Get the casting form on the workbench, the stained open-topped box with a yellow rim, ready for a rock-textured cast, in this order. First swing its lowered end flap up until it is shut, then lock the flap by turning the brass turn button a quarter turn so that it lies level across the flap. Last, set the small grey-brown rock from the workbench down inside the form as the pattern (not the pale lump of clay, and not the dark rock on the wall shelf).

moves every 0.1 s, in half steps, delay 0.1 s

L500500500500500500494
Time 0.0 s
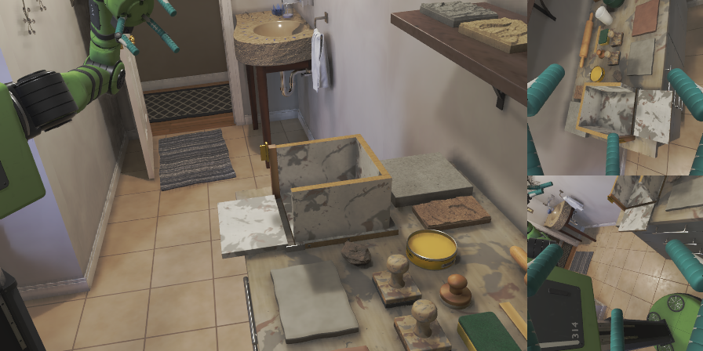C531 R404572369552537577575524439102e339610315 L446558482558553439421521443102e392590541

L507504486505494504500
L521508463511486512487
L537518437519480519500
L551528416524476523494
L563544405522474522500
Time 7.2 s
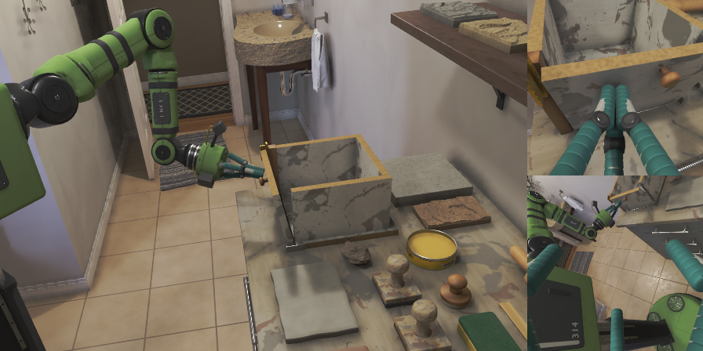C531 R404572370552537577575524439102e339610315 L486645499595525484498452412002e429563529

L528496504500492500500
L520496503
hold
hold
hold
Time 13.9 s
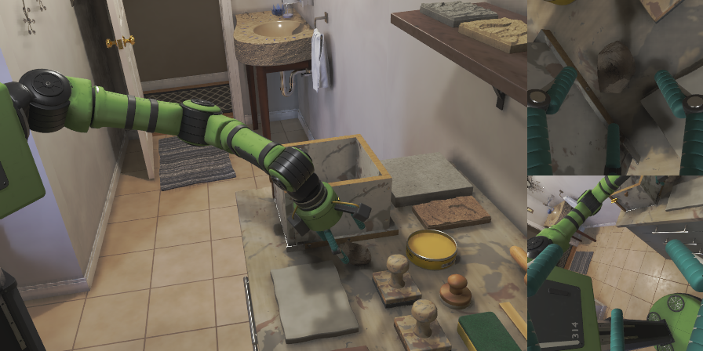C531 R404572369552537577575524439102e339610315 L528662449543589519494523403083e455606488

L520542509501500498496
L513530505
L508516503
L504508501500500500500
L502502501
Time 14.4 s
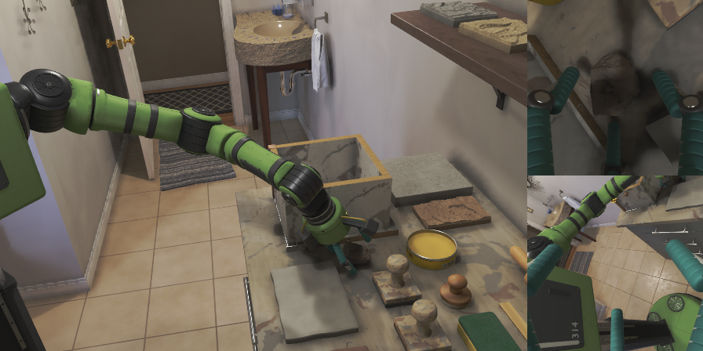C531 R404572370552537577575524439102e339610315 L531669450543588519495524403079e455609486

hold
L500498500500500500460
L500498500500500500460
L500500500500500500460
L498504499500500500460
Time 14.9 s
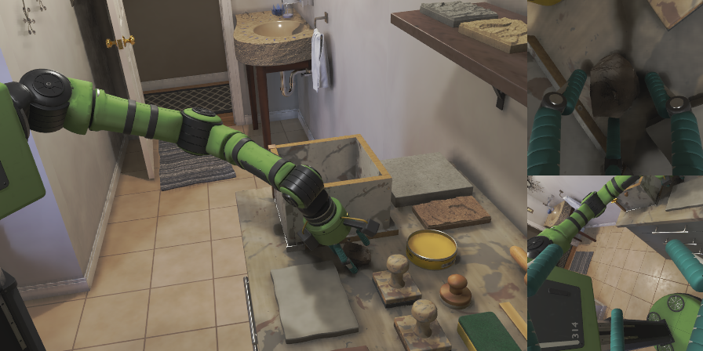C531 R404572369552537577575524439102e339610315 L532669450543588519495524403059e455608486

L498500499500500500490
L491478497499500502490
L482454492499500502490
L478430490
L476428490
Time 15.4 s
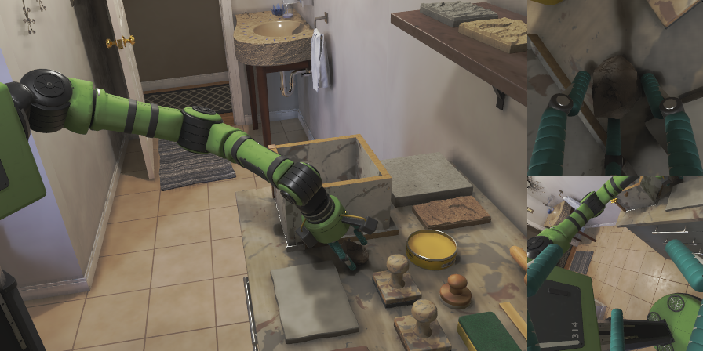C531 R404572369552537577575524439102e339610315 L530665450543588519494523403057e455606488

L483448494
hold
hold
hold
hold
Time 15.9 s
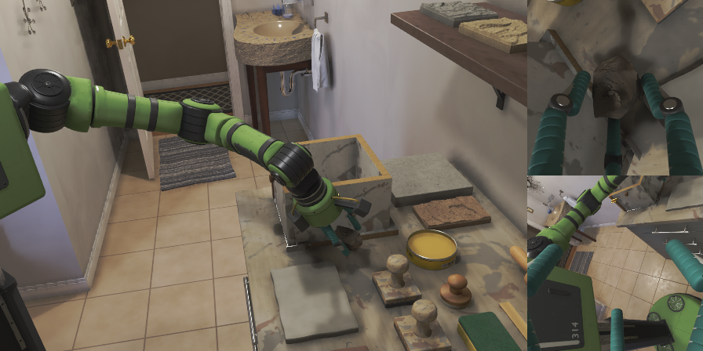C531 R404572370552537577575524439102e339610315 L527657449543588519495523403057e456604490

L496464499
L494428498501498498500
L493392495
L491380497501496498500
L492372506501496498500
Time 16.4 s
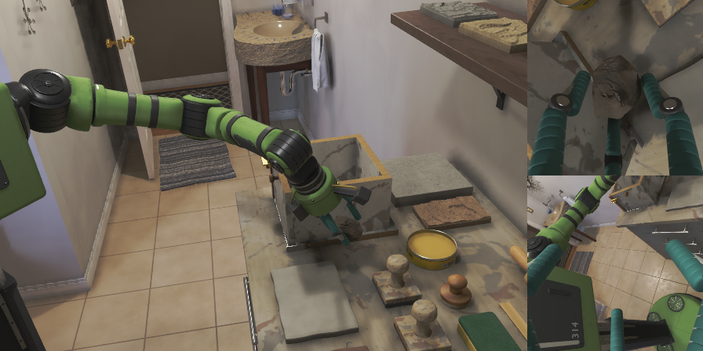C531 R404572370552537577575524439102e339610315 L527648448543588519495523403057e456601490

L491376520503494499500
L490396552503494499500
L492422584502492501500
L493456612500490500500
L494478627500490500500
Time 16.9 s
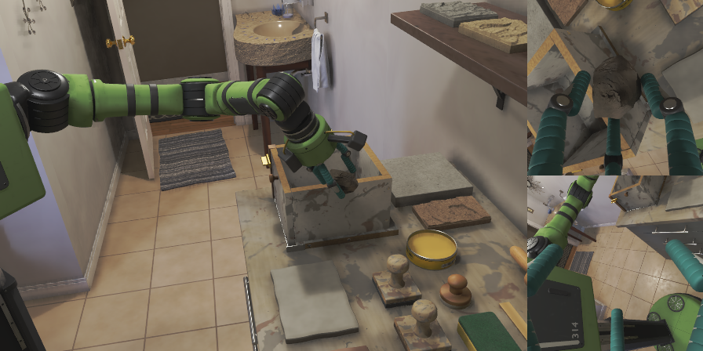C531 R404572369552536577575524439102e339610315 L525624455543587522499524403057e457593495

L492494633500490500500
L492500631500492500500
L496510626500492500500
L501526617500492500500
L510554592
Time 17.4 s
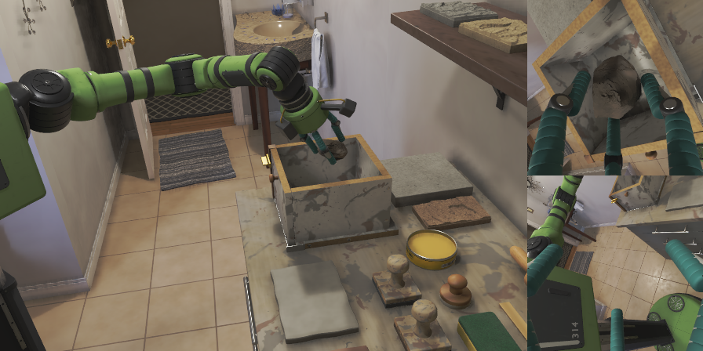C531 R404572370552537577575524439102e339610315 L524622483542588524506524403057e447585513

L517582565500496500500
L524602540499498502500
L527610526
L528610518
L524608515
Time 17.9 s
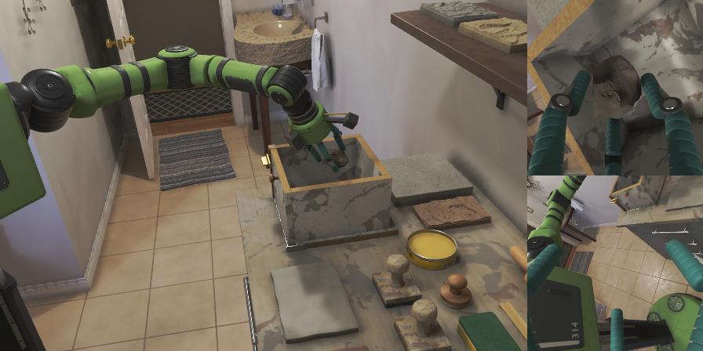C531 R404572370552537577575524439102e339610315 L527639497540588525509524403057e444584518

L518598510
L511586504
L504572499
L501560498500500500500
L498540499
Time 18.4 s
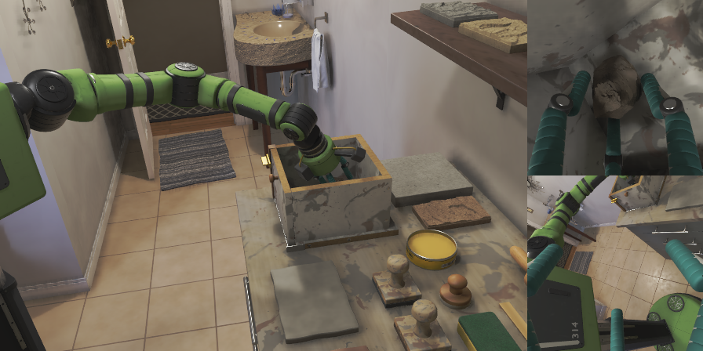C531 R404572370552537577575524439102e339610315 L531659500540588525509524403057e446593513

L500522500
hold
hold
hold
hold
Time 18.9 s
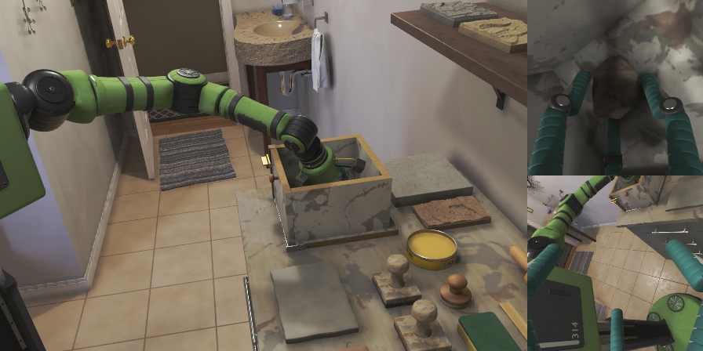C531 R404572369552537577575524439102e339610315 L531665500540588525509523403057e447595512

L498502499500500500515
hold
hold
hold
L500486500
L502460501
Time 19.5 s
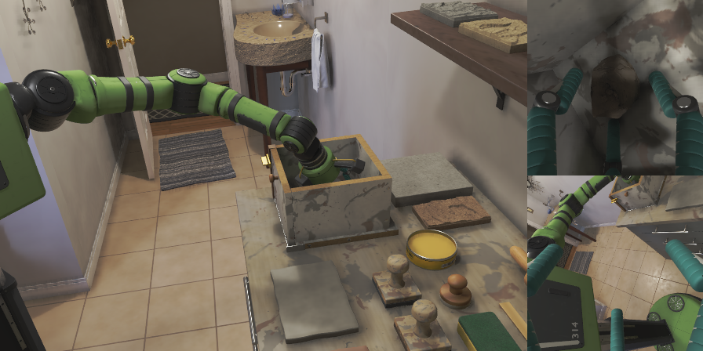C531 R404572369552537577575524439102e339610315 L531665500540588525509523403072e447595512

L499428497
L492404493
L483388488
L474380484
L470378483503500499500
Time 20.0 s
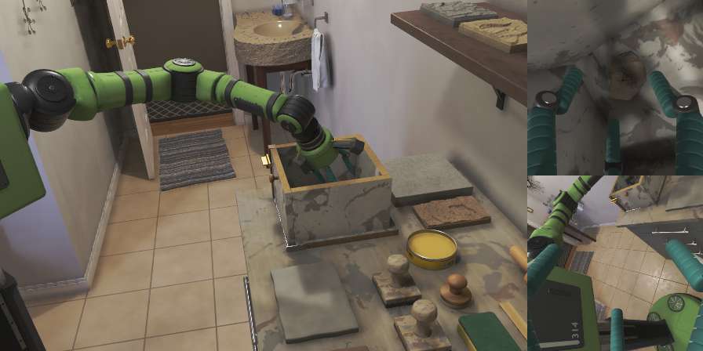C531 R404572370552537577575524439102e339610315 L530650499540588525509523403072e445589515

L466380482
L457384478504500495508
L442392478505500491500
L423408477508500488517
L406422478510500482500
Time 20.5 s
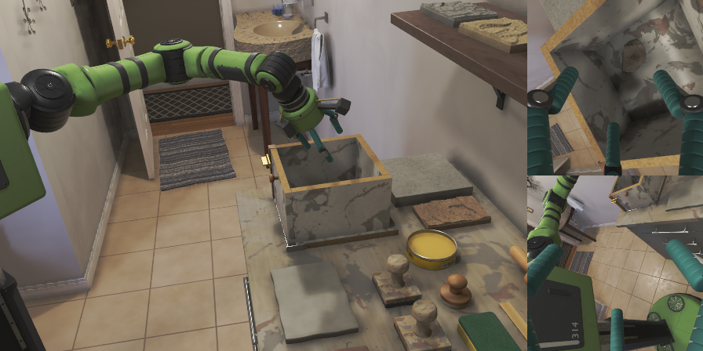C531 R404572370552537577575524439102e339610315 L522625495543586527509525404080e441579521

L401440480513500481510e450444535
L409454483512500483500e457458527
L434470488508498488500
L464486494505498493500
hold
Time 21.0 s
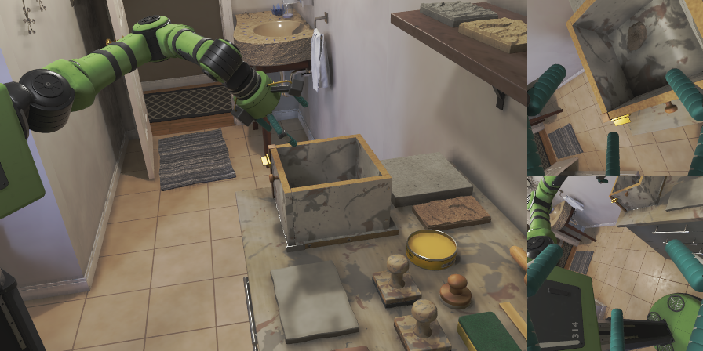C531 R404572369552537577575524439102e340610315 L503611490554577533513532406100e431568528

L500502500
hold
hold
hold
hold
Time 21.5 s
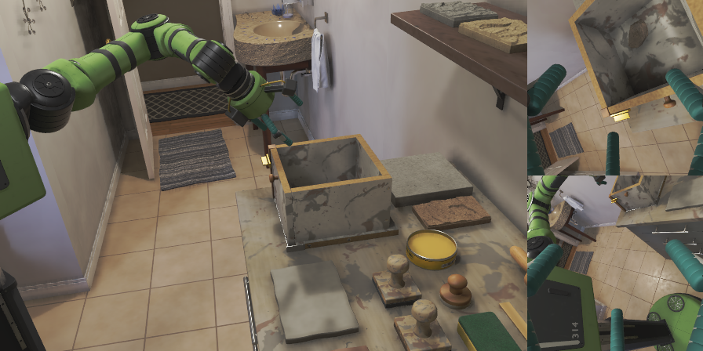C531 R404572370552537577575524439102e339610315 L501611490555576534514532406100e431567528

hold
hold
hold
hold
hold
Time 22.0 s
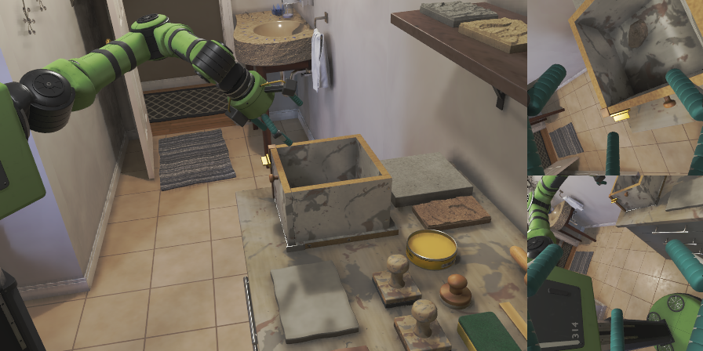C531 R404572370552537577575524439102e339610315 L501611490554576534514532406100e431567528

hold
hold
hold
hold
hold
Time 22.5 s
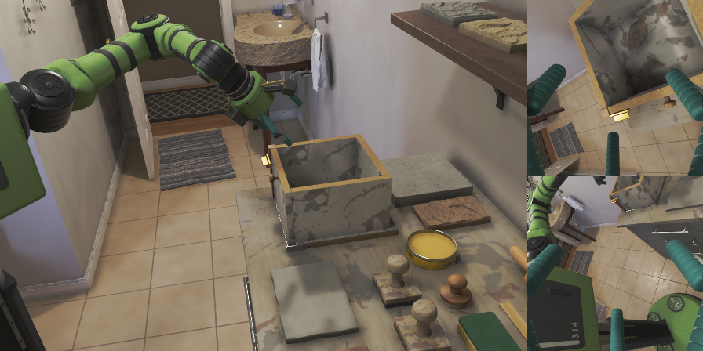C531 R404572370552537577575524439102e339610315 L501611490554576534514532406100e431567528

done
